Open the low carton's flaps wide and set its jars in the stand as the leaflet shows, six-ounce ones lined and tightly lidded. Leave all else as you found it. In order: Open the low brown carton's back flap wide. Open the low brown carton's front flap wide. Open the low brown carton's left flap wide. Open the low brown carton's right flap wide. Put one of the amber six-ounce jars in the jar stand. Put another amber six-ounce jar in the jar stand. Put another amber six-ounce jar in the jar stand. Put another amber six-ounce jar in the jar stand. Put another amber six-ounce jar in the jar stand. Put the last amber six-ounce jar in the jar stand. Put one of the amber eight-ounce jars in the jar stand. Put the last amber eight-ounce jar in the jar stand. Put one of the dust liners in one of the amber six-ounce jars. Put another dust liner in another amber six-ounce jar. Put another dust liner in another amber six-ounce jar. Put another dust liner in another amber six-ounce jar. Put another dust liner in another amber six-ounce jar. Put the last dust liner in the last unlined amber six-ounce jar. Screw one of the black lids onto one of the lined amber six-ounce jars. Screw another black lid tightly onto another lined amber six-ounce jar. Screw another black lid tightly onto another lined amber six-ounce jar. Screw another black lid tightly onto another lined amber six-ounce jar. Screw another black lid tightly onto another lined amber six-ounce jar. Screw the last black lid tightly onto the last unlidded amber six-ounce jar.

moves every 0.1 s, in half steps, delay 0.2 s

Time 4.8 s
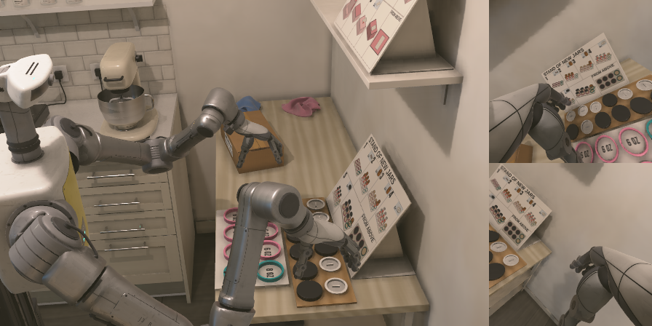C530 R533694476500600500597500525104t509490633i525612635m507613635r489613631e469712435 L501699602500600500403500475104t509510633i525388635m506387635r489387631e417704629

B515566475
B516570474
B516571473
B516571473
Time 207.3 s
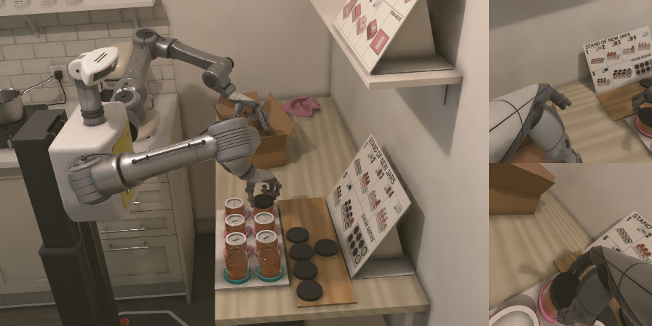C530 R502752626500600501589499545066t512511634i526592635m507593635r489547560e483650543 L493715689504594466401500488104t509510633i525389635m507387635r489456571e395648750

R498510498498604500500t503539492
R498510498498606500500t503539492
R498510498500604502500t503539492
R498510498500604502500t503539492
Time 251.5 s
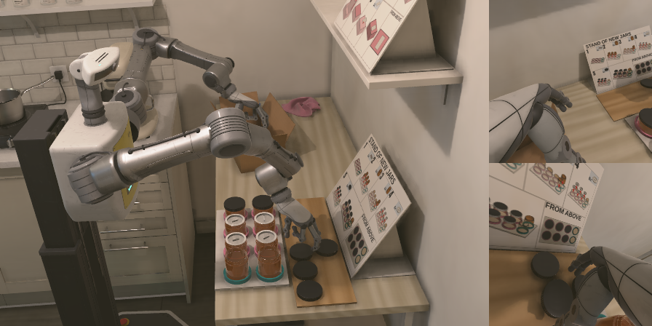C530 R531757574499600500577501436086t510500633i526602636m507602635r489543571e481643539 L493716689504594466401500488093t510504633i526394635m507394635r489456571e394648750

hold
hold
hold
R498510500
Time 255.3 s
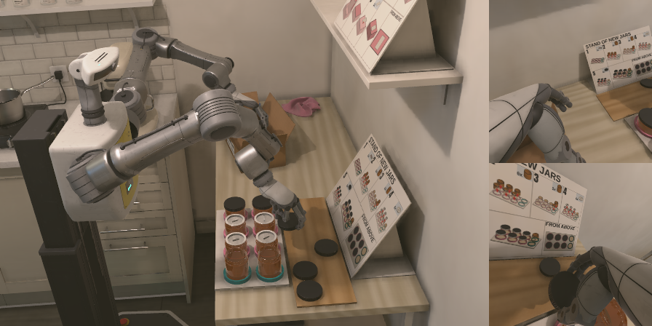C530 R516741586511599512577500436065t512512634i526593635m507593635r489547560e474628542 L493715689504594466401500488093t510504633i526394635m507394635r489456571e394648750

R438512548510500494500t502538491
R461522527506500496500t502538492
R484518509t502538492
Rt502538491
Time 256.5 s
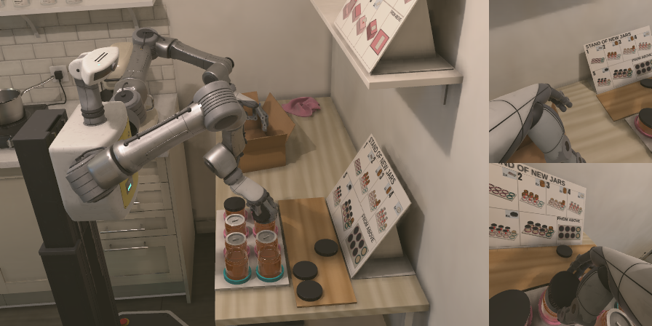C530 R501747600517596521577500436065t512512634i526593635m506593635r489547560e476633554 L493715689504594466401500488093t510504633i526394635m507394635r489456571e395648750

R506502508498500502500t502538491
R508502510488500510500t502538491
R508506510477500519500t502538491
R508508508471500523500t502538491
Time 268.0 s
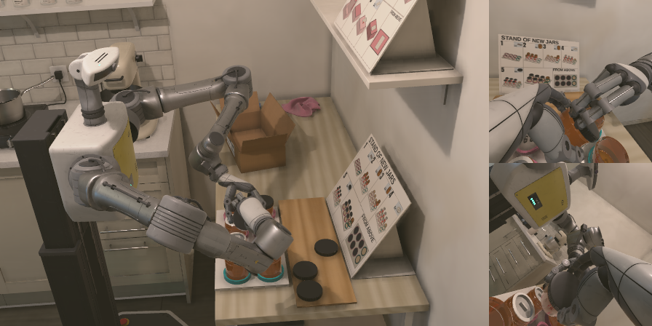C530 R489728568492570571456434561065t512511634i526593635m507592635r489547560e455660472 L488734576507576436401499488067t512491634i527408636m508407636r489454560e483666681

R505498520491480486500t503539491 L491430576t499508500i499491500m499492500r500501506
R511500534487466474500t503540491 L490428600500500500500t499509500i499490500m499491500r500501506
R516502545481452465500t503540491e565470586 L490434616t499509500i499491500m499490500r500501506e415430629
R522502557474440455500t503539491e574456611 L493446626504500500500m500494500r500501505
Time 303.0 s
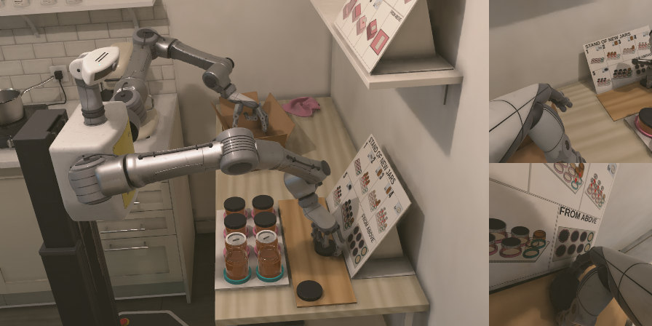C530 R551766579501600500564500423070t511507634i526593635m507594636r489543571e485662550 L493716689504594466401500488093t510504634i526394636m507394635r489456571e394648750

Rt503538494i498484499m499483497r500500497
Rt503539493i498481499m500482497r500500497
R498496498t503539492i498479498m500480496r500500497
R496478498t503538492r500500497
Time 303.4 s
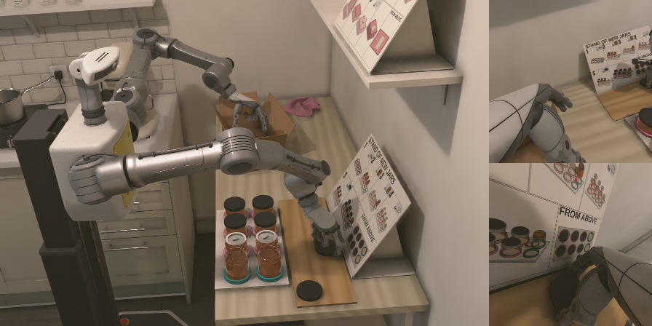C530 R551766579501600500564500423066t512511634i526593635m507593635r489544568e485662550 L493716689504594466401500488093t510504634i526394636m507394635r489456571e394648750

R490458496500500498500t503538492r500500497
R462440495504500494500t503538492r500501497
R430434493508500490500t503538492r500501497
R404432492512500488500t502538492r500501497
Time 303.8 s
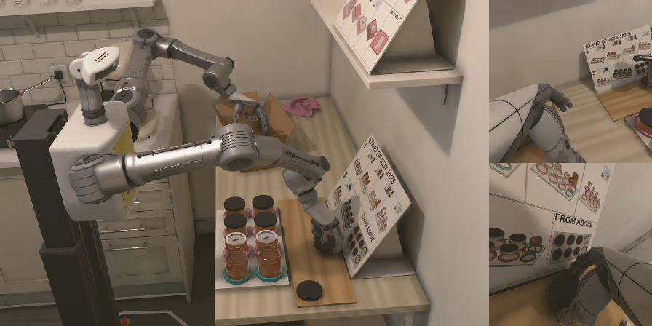C530 R550761578502600500564499423066t512511634i526593636m507593635r489544565e485658549 L493716689504594466401500488093t510504634i526394636m507394635r489456571e394648750

R390438490512500488500t502538492
R382452490511500486500t502538492r500501498
R378466491511500486500t502538492
R378482491512500488500t502538492r499502499
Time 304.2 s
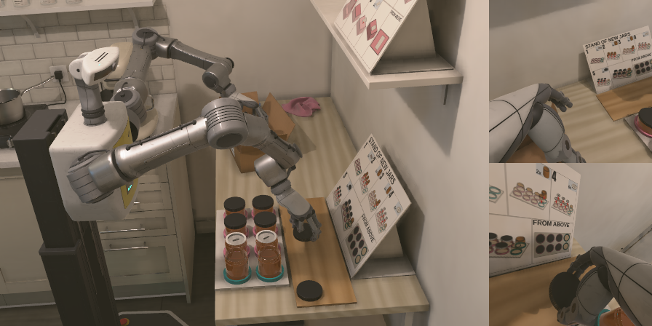C530 R527747577514599510564499423066t512511634i526593636m507593635r489545561e477633541 L493716689504594466401500488093t510504634i526394636m507394635r489456571e394648750

R384494490512500490500t502538492e480464511
R408498493508500492500t502538492e489480516
R434498495504500496500t502538492e495492514
R466500497t502538492
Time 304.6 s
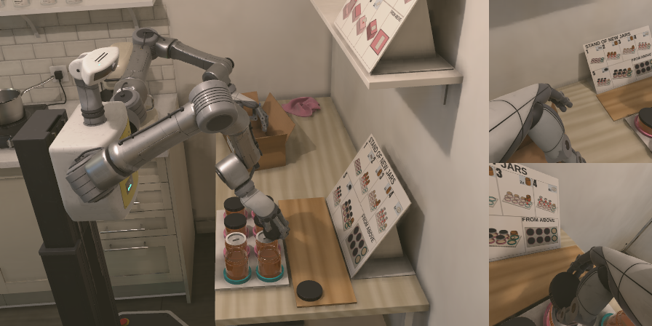C530 R505745576522596518564499423066t512511634i526593636m507593635r488547560e473625542 L493716689504594466401500488093t510504634i526394636m507394635r489456571e394648750

Rt502538492
R496500498t502538492
Rt502538492
R498500498t502538492m500480497
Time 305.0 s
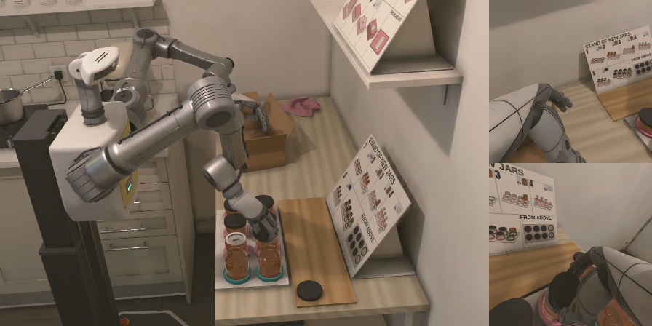C530 R501745575523596518564499423066t512511634i526593636m507593635r488547560e472624543 L493716689504594466401500488093t510504634i526394636m507394635r489456571e395648749

R500510498t502538492
R500520498t502538492
R500520498t501538491
R502514498t501538491
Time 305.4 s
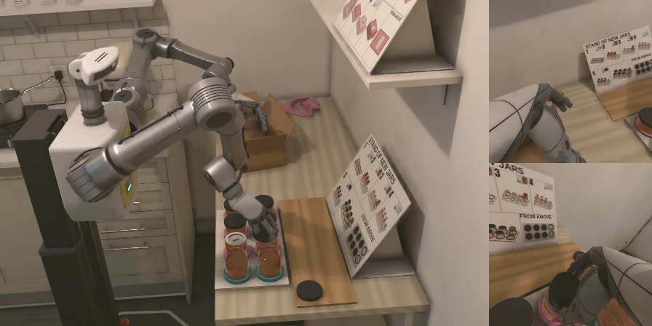C530 R501746575522596518564499423066t512511634i526593636m507593635r488547560e473625543 L493716689504594466401500488093t510504634i526394636m507394635r489456571e394648750

R504506502t501538491
R508500508498500502500t501538492
R510502510490500512500t501538492
R510506508481500523500t501538492
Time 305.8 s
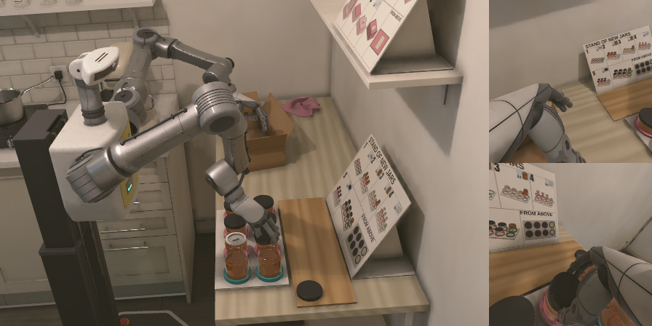C530 R503749576522596517564499423066t512511634i526593636m507593635r488547560e474628545 L493716689504594466401500488093t510504634i526394636m507394635r489456571e394648750

R508510506477500529500t501538492
R504510504479500529500t501538492
R500510500487500519500t501538492
R496506496t501538492
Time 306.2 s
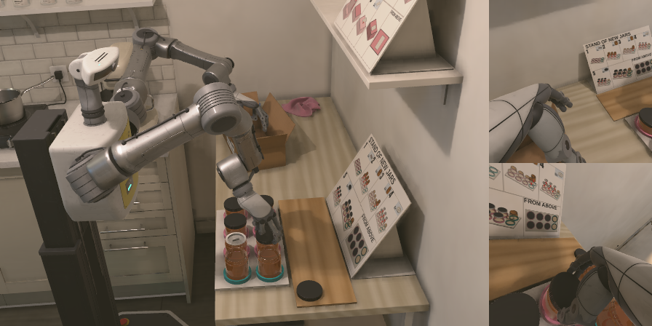C530 R504751577504600503564499423066t512511634i526593636m507593635r488547560e476631548 L493716689504594466401500488093t510504634i526394636m507394635r489456571e394648750

R494502496t501538492
R496502496t501538492
Rt501538492
Rt501538492
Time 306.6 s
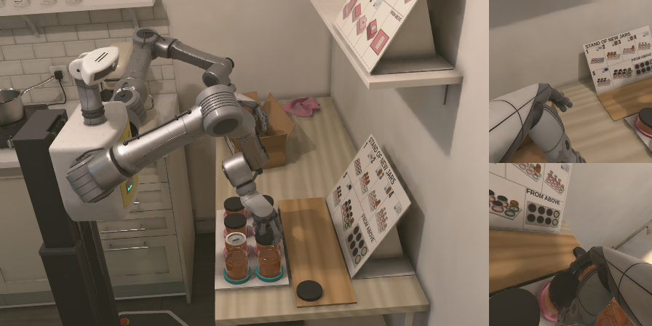C530 R503752577501600500564499423066t512511634i526592635m507593635r488547560e476632548 L493716689504594466401500488093t510504634i526394636m507394635r489456571e394648750

Rt501538492
R498506498t501538492
R498510498502504500500t501538492
R498510498502524500500t501538492
R498508496502550502500t501539492e510528512
R500508496502576502500t501538492
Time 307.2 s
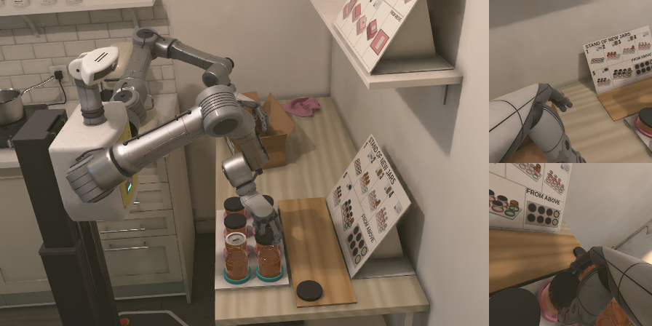C530 R503752577502600500562499422065t512511634i526592635m507593635r488547560e477633549 L493716689504594466401500488093t510504634i526394636m507394635r489456571e395648750

R500510498502594502500t501539492
R498510498502602502500t501539492
R496508496502604502500t501538492
R496508496502604500500t501538492
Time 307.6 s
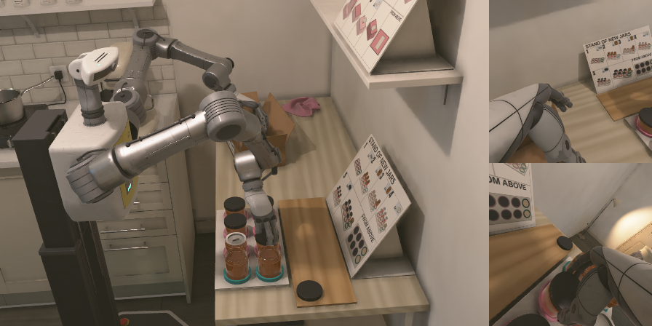C530 R504752577501600499511499401065t512511634i526592635m507593635r488547560e480641549 L493716689504594466401500488093t510504634i526394636m507394635r489456571e395648749

R498510498504604500500t501538492
R498508498504604500500t501538492e518562451
R498508496504604500500t501538492e516562439
R498508494502604500500t501538492e510550438
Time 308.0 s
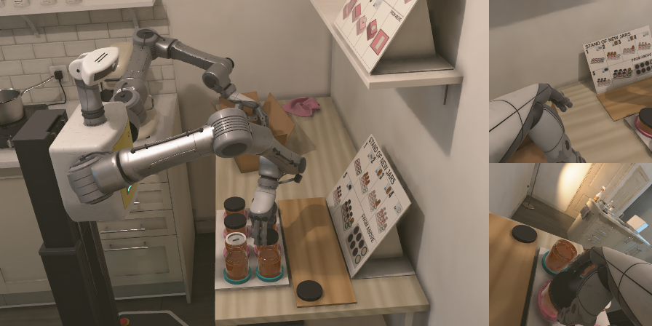C530 R504752577501600499442500419065t512511634i527592635m507593635r488547560e483651543 L493716689504594466401500488093t510504634i526394636m507394635r489456571e394648749

R498508496502604500500t501538492
R498508496502604500500t501539492
R498508494502604498500t501538492
R498508494502604498500t501538492
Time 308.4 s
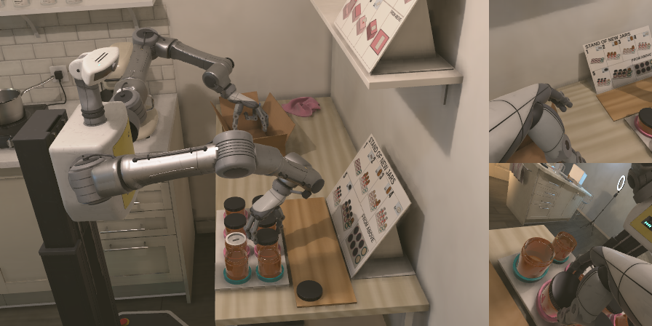C530 R504752577500600499405500470065t512511634i527592635m507593635r488547560e484656533 L493716689504594466401500488093t510504634i526394636m507394635r489456571e394648750

R498508494502602498500t500538492e481506415
R498508496502584500500t500538492e479498431
R498508496502562498500t500538492
R498508496502536498500t500539492
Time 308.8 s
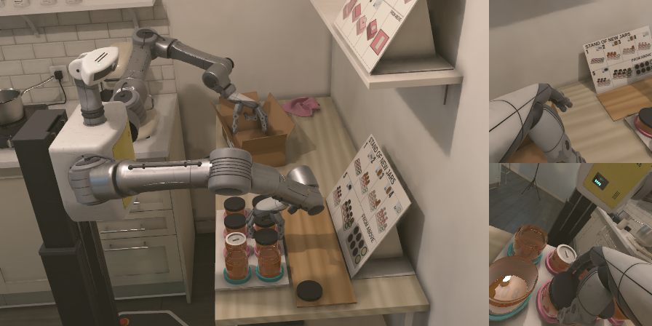C530 R504752577499600499412500548065t512511634i527592635m507593635r488547560e480657513 L493716689504594466401500488093t510504634i526394636m507394635r489456571e394648750

Rt500539492
Rt500538492
Rt500538492
R498506496500498498500t500538492
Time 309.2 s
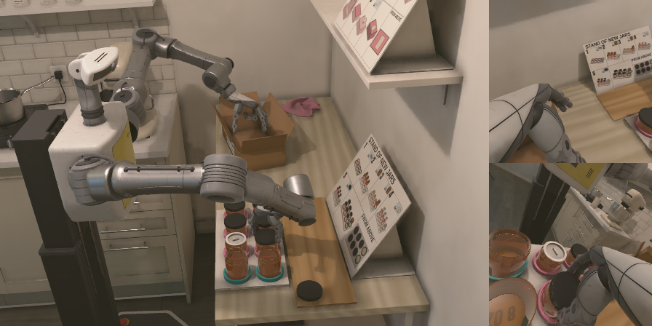C530 R504752577499600501424499565065t512511634i527592635m507593635r488547560e479657509 L493716689504594466401500488093t510504634i526394636m507394635r489456571e394648750

R498494496498486498500t500538492
R498480496498470498500t500538492
R498466500498446498500t500539492
R496458500500426498500t500539492
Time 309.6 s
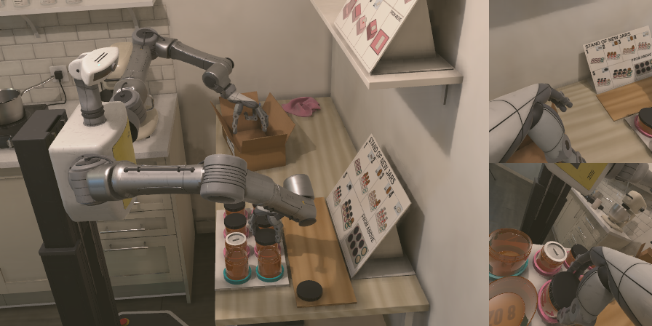C530 R504752577500600500420500560065t512511634i526592635m507593635r488547560e479656510 L493716689504594466401500488093t510504634i526394636m507394635r489456571e394648750

R496458498498410500500t500538492
R496462498498400498500t500538492e515478583 L496496494
R498464498502396496500t500538492e509470576 L495496472498500500500
R498464496506396496500t500539492e500464558 L492494446494500500500
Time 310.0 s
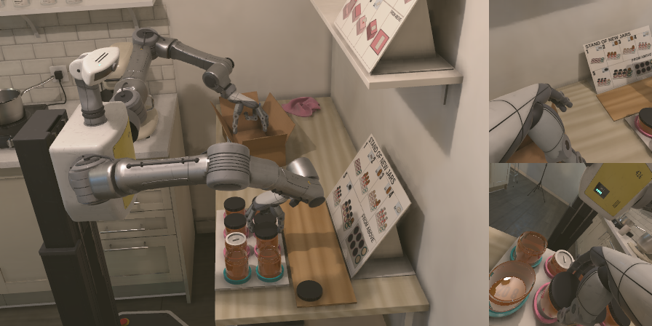C530 R504745577500600501402500518065t512511634i526592635m507593635r488547560e481654519 L493716689504594466401500488093t510504634i526394636m507394635r489456571e394648750

R496464492510398494500t500539492 L487492410490500498500
R496468490514398491500t500538492 L484492383486500499500
R492470488518400489500t500538492 L481490367484500499500
R487476486522402487500t500538492 L481490363482500499500e599476470
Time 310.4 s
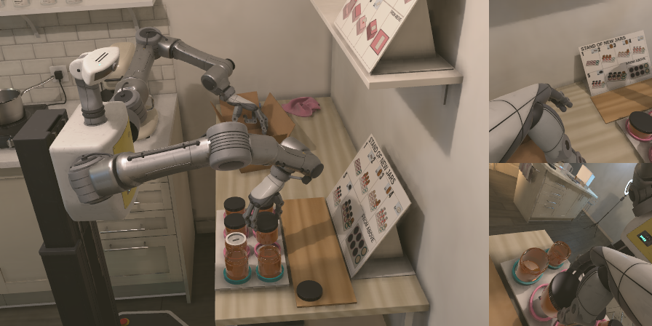C530 R503737577501600509420506441065t512511634i526592635m507593635r488547560e480643529 L492715676505592461401500488093t510504634i526394636m507394635r489456571e403647748

R479480483525404483500t500539492 L481490363482500497500
R473484481529404479500t500539492e463458427 L481490361482500497500
R471486479531406473500t500538492e455462412 L479490361482500499500
R471488479531410469500t500538492 L481492363484500499500
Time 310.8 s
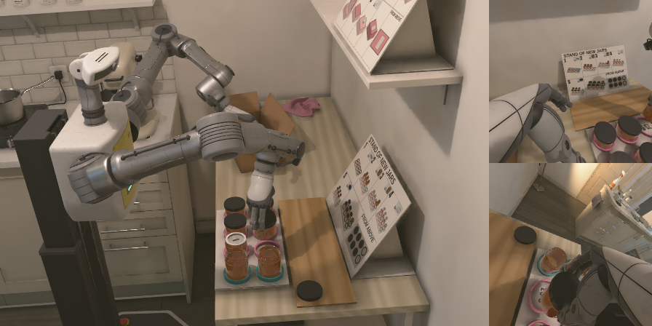C530 R501733575499596526478526406065t512511634i526592635m507593635r488547560e474634518 L489713648506586450401500488093t510504634i526394636m507394635r489456571e424642741

R471488479533412463500t500538492 L483496363484498499500
R471490479534414459500t500538492 L485504360484498497500e642516393
R471490479534416455500t500538492 L489518362488500496500e637528377
R471490479534422451500t500538492 L495534366492500498500e627540365
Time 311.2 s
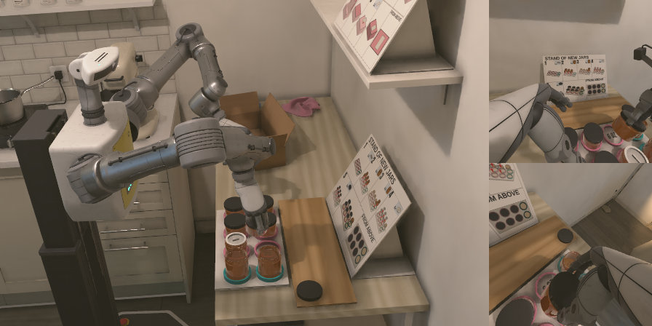C530 R495731572497588547547543423065t512511634i526592635m507592635r488547560e462631495 L485712619507580440401500488093t510504634i526394636m507394635r489456571e452642723

R473490481534428449500t500538492 L501548370
R475492483532436451500t500538492e420546405 L505558380
R481494487525452463500t500538492 L506564402
R486496491517468475500t500538492 L505564426
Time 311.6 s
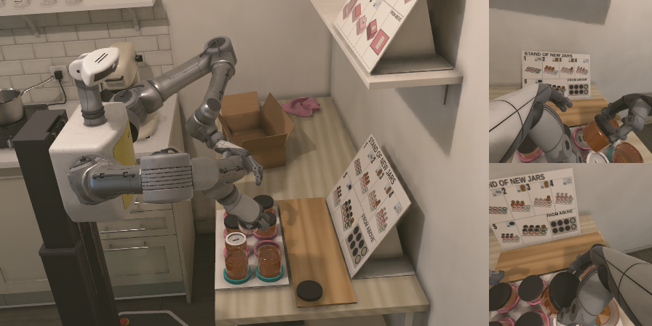C530 R490728569494576564591531472065t512511634i526592635m507592635r488547560e446639472 L485719591508577436401500488093t510504634i526394636m507394635r489456571e476652695

R494498498510484488500t500538492 L504556450
R498498500504496496500t500538492 L505546466
Rt500538492 L503528484
Rt500538492
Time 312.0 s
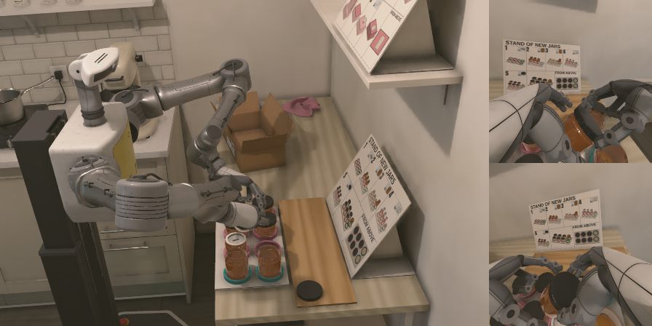C530 R488728568491570571598517495065t512511634i526592635m507592635r488547560e440642466 L487731576508577436401500488093t510504634i526394636m507394635r489456571e484664680

Rt499538492
Rt499538492
Rt499538492m500482497
Rt499538492
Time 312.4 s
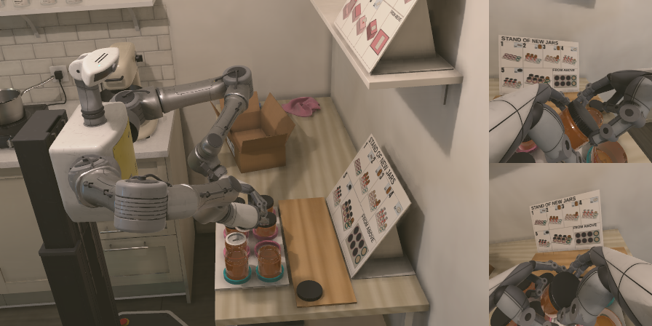C530 R488728567492570571598518494065t512511634i526592635m507592635r488547560e440643466 L487734574508577436401500488093t510504634i526394636m507394635r489456571e484665679

R498500504t499538492
R498500508t499538492 L498500506
Rt499538492
R498498504t499538492 L498498506
Rt499538492
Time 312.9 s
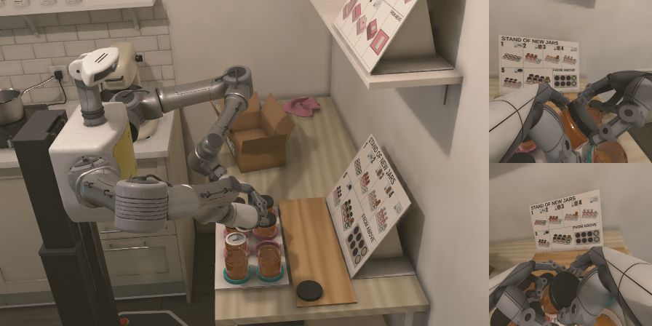C530 R488728568492570571598518494065t512511634i526592635m507592635r488547560e440643466 L487734575508577436401500488093t510504634i526394636m507394635r489456571e484665679

Rt499538492
Rt499538492 Lt500499500m500502500
R498498502t499538492 Lt501495500i500504500m500505500
Rt499538492 Lt501492500i500508500m500508500
R498498502t499538492 Lt502490500i500510500m500510500
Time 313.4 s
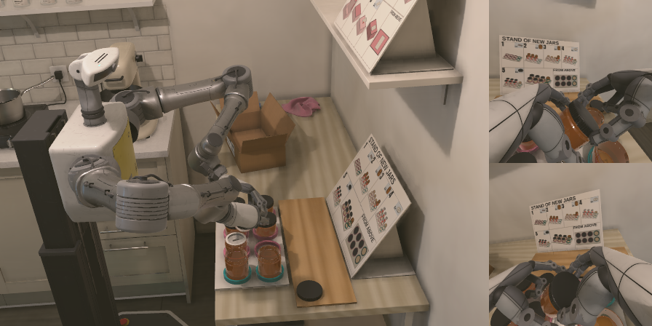C530 R488728568492570571598518494065t512511634i526592635m507592635r488547560e440643466 L487734575508577436401500488092t510503634i526394636m507395635r489456571e484665679

Rt499538492 L498498502t502490500i500510500m500511500
Rt499538492 Lt502490500i500510500m500511500
R498498502t499538492 Lt502489500i500510500m500511500
Rt499538492 Lt500499500i500498500m500501500
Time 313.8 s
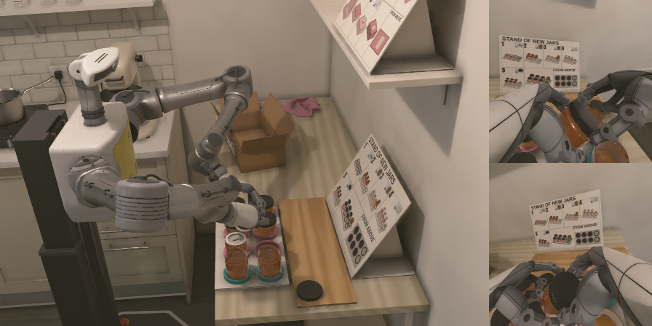C530 R488728568492570571598518494065t512511634i526592635m507592635r488547560e440643466 L487734575508577436401500488067t512491634i526407636m507408636r489456571e484665679

Rt499539492 L498498502t501485499i499504499m499506498r500500499
Rt499538492 Lt502470496i498512499m499513497r500500497
Rt499538492 Lt503462492i498518498m499519495
R498498502500504504500t499538492 Lt503463493r500500497
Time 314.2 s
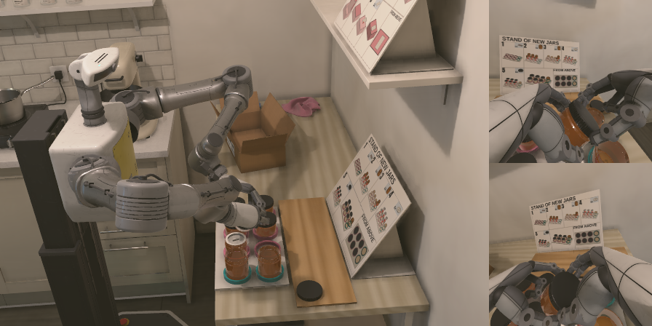C530 R488728568492570571598518494065t512511634i526592635m507592635r488547560e440643466 L487734575508577436401500488065t512490634i526408636m507409636r489456571e484665679

R498498502499520518500t499538492 Lt503461491i499520497m500521495r500500497
R498498502495538536500t499538492 Lt503462491r500500497
R498498504492554556500t499538492 Lt503462491r500500497
R498498504493566568500t499538492e542458552 Lt503462491r500499497
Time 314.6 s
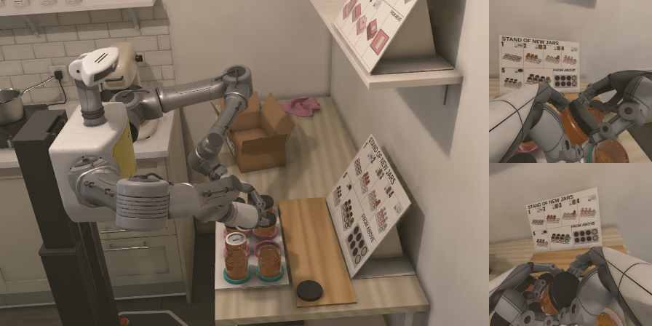C530 R488728568492570571595526485065t512511634i526592635m507592636r488547560e442641468 L487734575508577437401500488062t512488634i526409635m507410635r489456566e484665679

R498500504491572572500t499538492 Lt503462492r500499497
R498500504491574574500t499538492 Lt503462492i498519498r500499497
R498498502491572574500t499539492 Lt503462492r500499498
R498498502493572574500t499539492 Lt503461491
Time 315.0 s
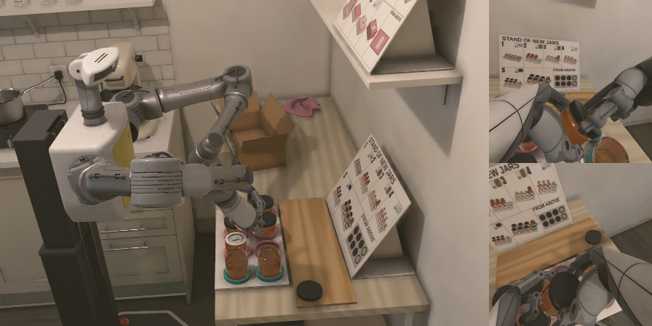C530 R488728568493570571564558449065t512511634i527592635m507592636r488547560e448635476 L488734575508577437401500488062t512488634i526410635m508410635r489455563e484665679

R498498502493572574500t499538492e541514534 Lt503461491r500499499
R498500502493574574500t499538492 Lt503461491
R500500502493574574500t499538492 Lt503461491
R500500502493574574500t499538492 Lt503461491
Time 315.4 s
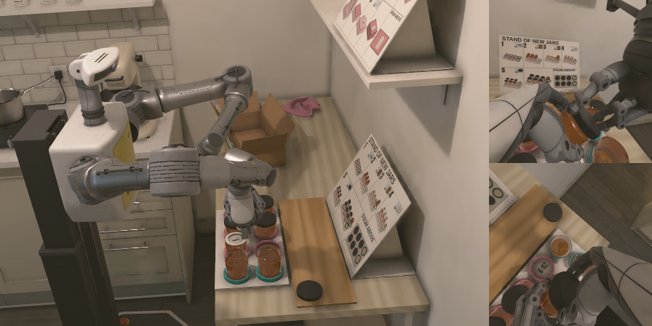C530 R488728568493571570486569429065t512511634i527592635m507592636r488547560e458636485 L487734575508577437401500488062t512488634i526410635m508410635r489454560e484665679

R498500502493572574500t499538492e531538517 Lt503461491
R498500502495572572500t499538492 Lt503461491
R498500502495574572500t499538492 Lt503461491
R498500500495574574500t499538492i497479498 L498498502498500500500t503461491
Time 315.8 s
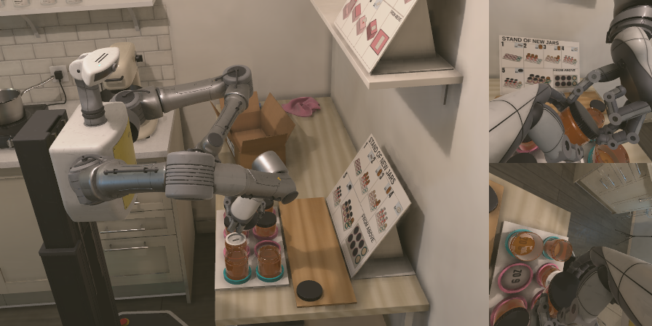C530 R489728568492571570423540450065t512511634i527592635m507592636r488547560e464643488 L487734575508577437401500488062t512488634i526410635m508410635r489454560e484665679

R498500500495574574500t499538492e505546484 Lt502461491
R498502500493574572500t499538492 Lt502461491
R498500500493574572500t499538492 L498498502t502461491
R496500500493576572500t499539492 Lt503461491
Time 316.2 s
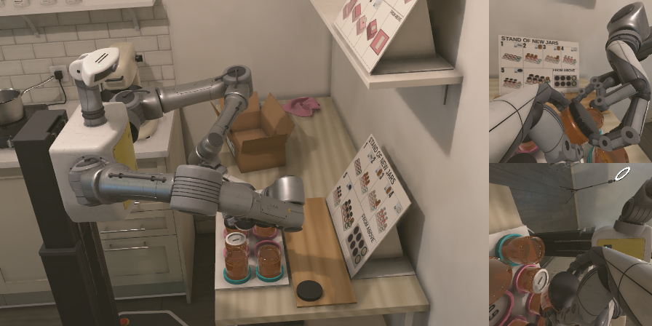C530 R489728568491571570401489498065t512511634i527592635m507592636r488547560e465651485 L488734575508576436401500488062t512488634i526410635m508410635r489454560e484665680

R496500500493576572500t499538492e464544445 Lt503461491
R496500500495572568500t498538492 Lt503461491
R496500498496560556500t498538492 Lt503461491
R496500500496544540500t498538492 Lt503461491
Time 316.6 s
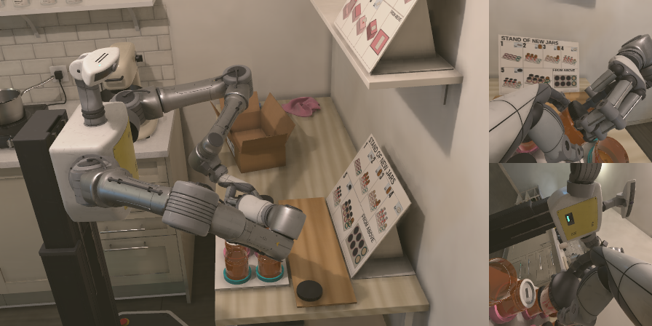C530 R489728568490571570424449541065t512511634i526592635m507592636r488547560e461657478 L487734575508576436401500488062t512488634i526410635m508410635r489454560e484665680

R496500502499524522500t498538492 Lt502461491
R498500502500510508500t498538492 Lt502461491
Rt498538492 Lt502461492
Rt498538492 Lt502461492
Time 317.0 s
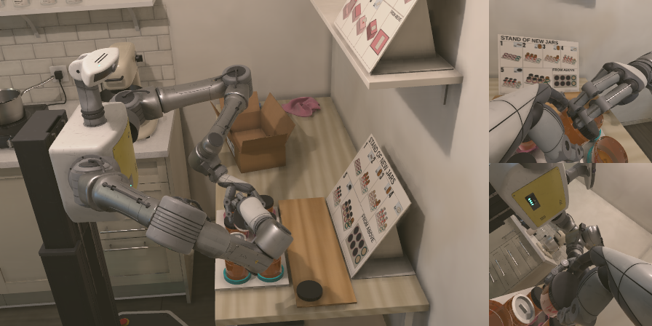C530 R488728568491570571459433561065t512511634i527592635m508592636r488547560e454660471 L487734575507576436401499489062t512488634i526410635m508410635r489454560e483665680

Rt499538492 Lt502461492
Rt499538492 Lt502461491
R496498502498510508500t499538492 Lt502461491
R496498502497522520500t499538492 Lt502461491
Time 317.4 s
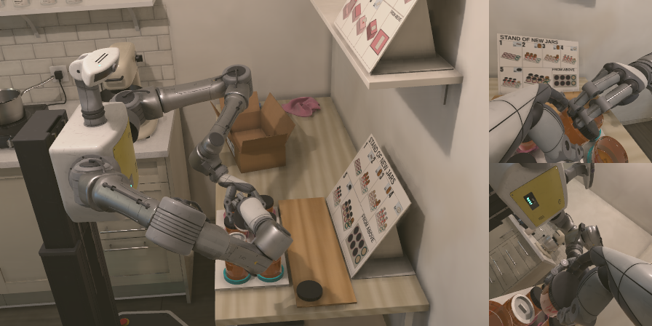C530 R489728568491570571459433561065t512511634i527592635m508592636r488547560e454660471 L487734575507576436401499489062t512488634i526410635m508410635r489454560e483665680

R496500500495528528500t499538492 Lt502461492
R496500500497528528500t499538492 Lt502462492
R498498500497524522500t499538491 Lt502462492m498522495
Rt499539491 Lt502462492i499519498
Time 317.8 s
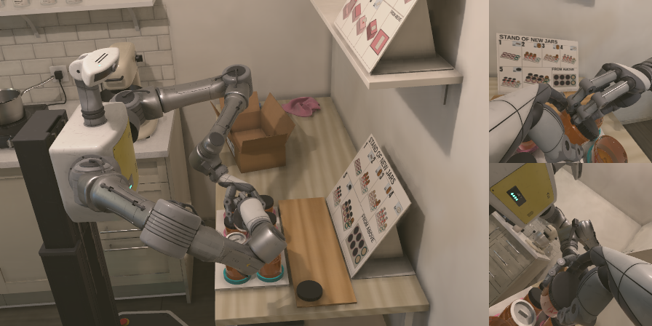C530 R488728568491570571479429568065t512511634i528592635m508592636r488547560e451661468 L487734575506576436401499489062t512488634i526410636m508410636r489454560e483665681

Rt499539492 Lt502462492
R498498502500504504500t499539492 Lt502462492m499522494
Rt500539492 Lt502464493i498518498m499521495
R498498502500504502500t500539491 Lt501482498i499509499m499510498
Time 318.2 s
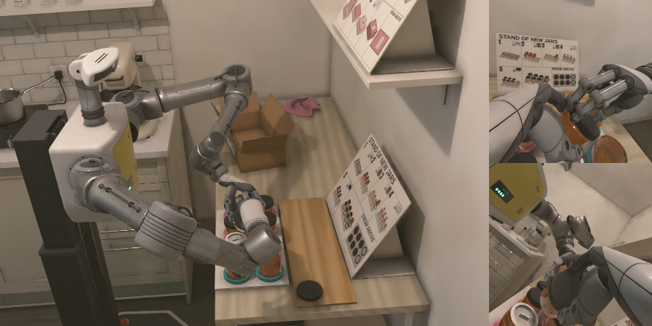C530 R488728568491570570484429569065t512510634i528591636m509592636r488547560e450660467 L487734575505576436401498490062t512488634i526410636m507410636r489454560e483665681

R496498502500502500500t500539491 Lt500501500i500499500m499500500
R496498502500500500500t500539491 L498498502
R498498502502500500500t500539492 Li500499500m500499500
R498498502502498498500t500539492 L496486512t500499500i500499500
Rt500539491 L495470526t500499500i500498500m500499500
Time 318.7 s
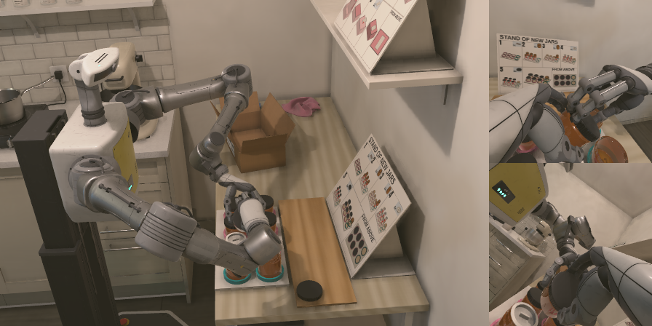C530 R488728568491570570483429569065t512511634i527592636m507592636r488547560e450661467 L487734575507576436401499489067t512492634i526409636m507408636r489454560e483665680

R498496504500498498500t500539491e512494510 L492448548t499504500i500495500m500495500r500501501e478450551
R498496504500496496500t500539491e512494512 L489434570t499507500i500492500m500492499r500502505e463434573
R500498506498490490500t500539491 L487428593t499509500i500490500m500491499r500503507e444430602
R504500508493480482500t500539491 L488434611t499508500i499490500m500491499r500502507e423436627
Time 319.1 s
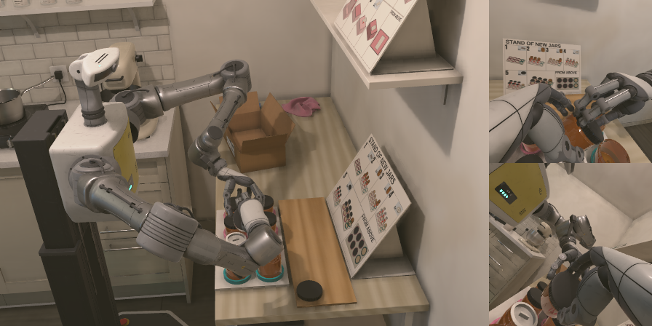C530 R488728568491570571481429568065t512511634i526592636m507592636r488547560e451660468 L487727582508576436401500488073t511493634i526404636m507404636r489454561e479656690

R514500511489468472500t500538491 L493442622502500500500t499506500i499493500m500493500r500500506
R523502517483454463500t500538491 L497454630506500502500i500498500m500497500r500500504
R527504521478442455500t500538491 L501470634508500502500
R531502525474432449500t500538492 L507484636512502502500i500502500e360476617
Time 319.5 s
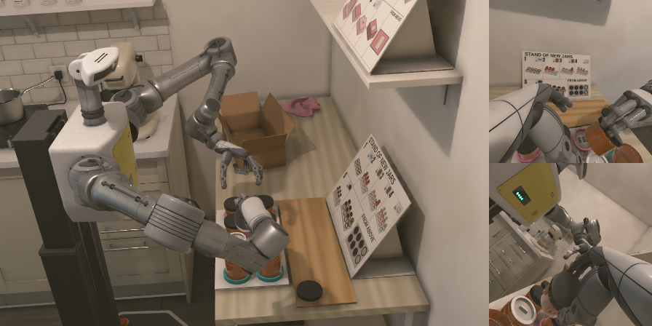C530 R490729569491575566459437566065t512511634i526592636m507592636r488547560e458657476 L485714604509577437401501487094t510503634i526392636m507394636r489457570e460644717

R531504525468426451500t500538492e570470607 L511496638516502503500e360486599
R533504527462422457500t500538492 L513502636516500503500e367498581
R531504525461420463500t500538492 L513504634516500503500e374510567
R529504525459418466500t500538492e555470644 L515506634516500501500e384514552
